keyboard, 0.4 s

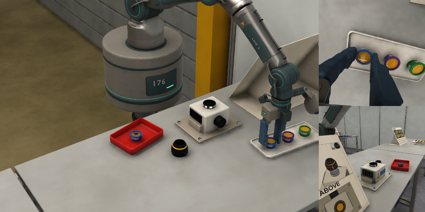R 386 1054 1420, 0 100 0, 91 0 41, 40. Base. Camera 1082, -1 54 84, 100 1 0

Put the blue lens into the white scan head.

> r9 x8
